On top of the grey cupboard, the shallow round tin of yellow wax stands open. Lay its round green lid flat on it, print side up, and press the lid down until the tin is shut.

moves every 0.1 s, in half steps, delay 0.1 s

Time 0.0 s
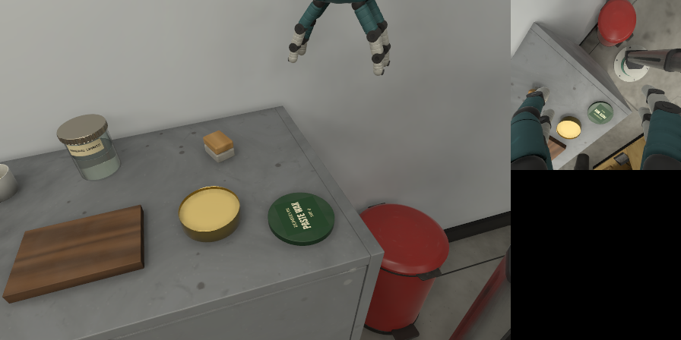C540 R532556389500600500586500449126t518426647i518574647m482574647r482426647e580463339

hold
R496506489500498500500
R487514473500494500500
R479526450500488500500
R470536432500482500500
R464546422500480500500
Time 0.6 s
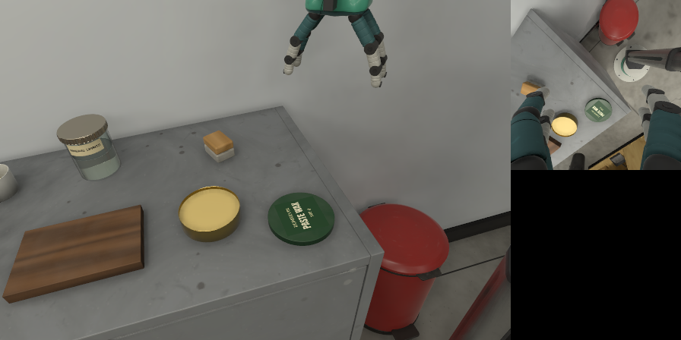C540 R528560382500600500589500455126t518426647i518574647m482574647r482426647e578463337

R460552423500480500500
R461554425500480500500
R463552424500480500500
R465556426498480501500
R467562429498482501500
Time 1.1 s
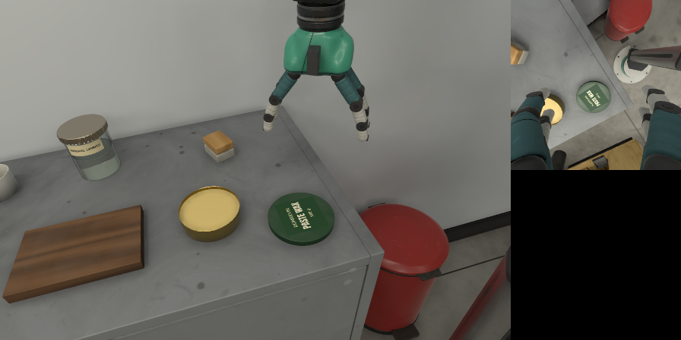C540 R519573362500600501596500472126t518426647i518574647m482574647r482426647e570465331

R470570439500484500500
R474576450501486502500
R483568466499490503500
R492552484
R498532494
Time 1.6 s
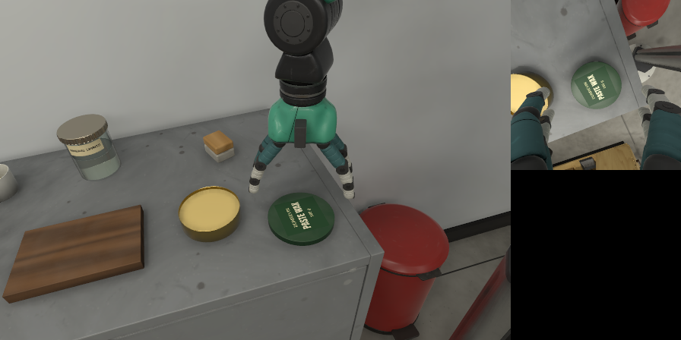C540 R512591349500600500599500484126t518426647i518574647m482574647r482426647e559471328

R499514498500500500500
hold
hold
R501502502
R501514502
R502530499
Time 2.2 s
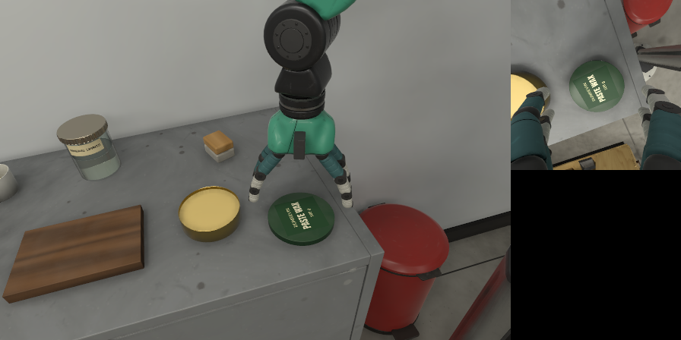C540 R512594349500600500599500484126t518426647i518574647m482574647r482426647e556474328

R502542499
R502546499
R502542499
R501536502
R501526502
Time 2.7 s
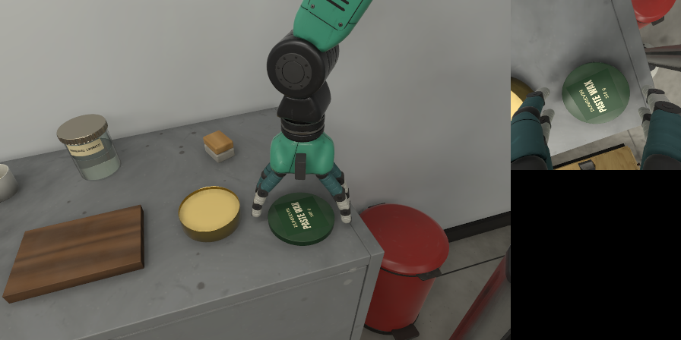C540 R512604349500600500599500484126t518426647i518574647m482574647r482426647e552479331

R500518500
R502512499
R502508499
R500504500
hold
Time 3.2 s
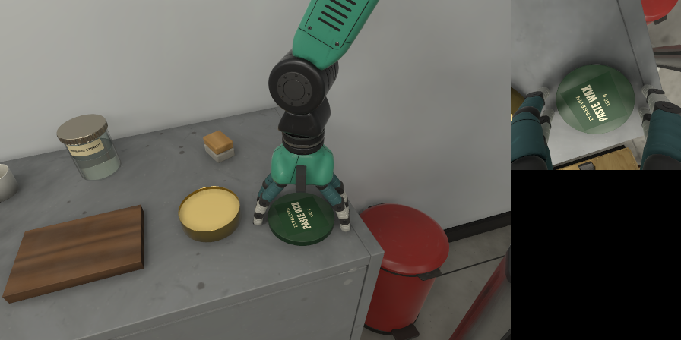C540 R513608349500600500599500484126t518426647i518574647m482574647r482426647e549482332

Rt500512500i500488500m500488500r500512500
hold
Rt500511500i500488500m500488500r500511500
Rt500507500i500495500m500496500
Rt500505500i500495500m500499500r500505500
Rt500497501i500495501m500495501r500505501
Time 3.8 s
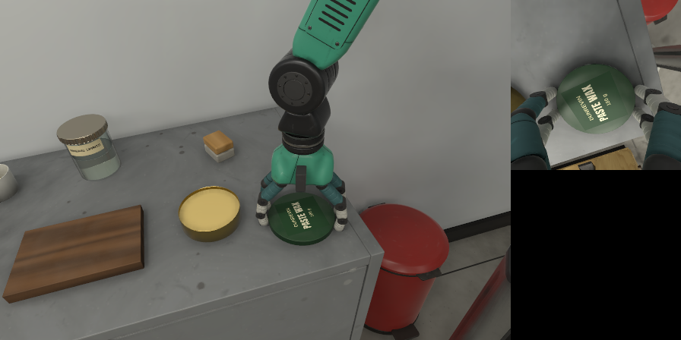C540 R512608349500600500599500484109t518438647i518563646m482563646r482437647e549482332

Rt500500502i500489502m500487502r500511502
R500500500t500504502i500485502m500483502r500513502
R498490501m500486502r500514502
R498476501i500488502
R496454501i500490502
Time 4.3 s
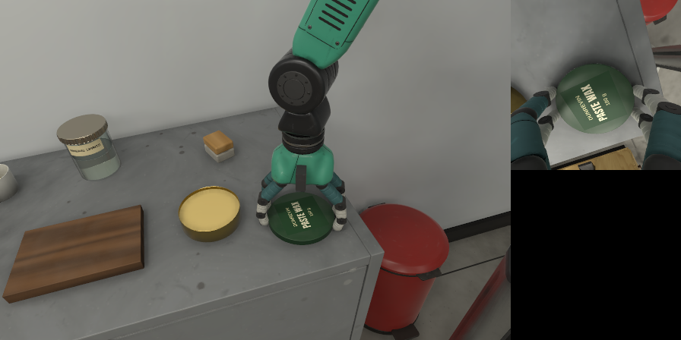C540 R512608349500600500599500484106t519437648i518559647m482560647r482438646e550482332

R494436500
R481424501500498500500
R473426502i500489501r500515502
R470454501500498500500
R473486502500498500500
